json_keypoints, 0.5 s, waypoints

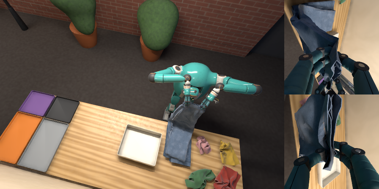R 401 -94 1246, 70 25 -67, 69 0 72, 1, tips 0 -11 145, 12 7 147, -12 7 147. L 400 44 1241, 67 -38 -64, 69 0 73, 0, tips 0 12 146, 12 -6 147, -12 -4 147. Base. Camera 1084 -414 2483, -48 -6 -87, -22 97 5
{"right": {"points": [316.7, -124.8, 1326.0, 393.5, -94.3, 1238.4, 408.2, -94.4, 1253.8], "thumb": [0.0, -11.3, 144.9], "index": [11.5, 6.8, 146.9], "middle": [-11.5, 7.2, 147.2]}, "left": {"points": [319.5, 89.1, 1317.2, 407.3, 44.0, 1248.2, 393.6, 44.0, 1233.6], "thumb": [0.0, 11.8, 145.6], "index": [11.5, -5.7, 147.0], "middle": [-11.5, -4.5, 147.0]}, "base": [0.0, 0.0, 0.000]}

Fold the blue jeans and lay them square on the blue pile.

{"right": {"points": [321.9, -126.0, 1301.0, 395.6, -95.2, 1210.9, 409.9, -95.3, 1224.8], "thumb": [0.0, 13.5, 131.5], "index": [11.5, -13.7, 135.3], "middle": [-11.5, -14.7, 135.6]}, "left": {"points": [326.3, 89.4, 1289.5, 410.9, 44.2, 1216.6, 396.5, 44.2, 1202.7], "thumb": [0.0, -16.0, 129.6], "index": [11.5, 15.7, 135.3], "middle": [-11.5, 17.4, 134.8]}, "base": [0.3, 0.0, 0.000]}
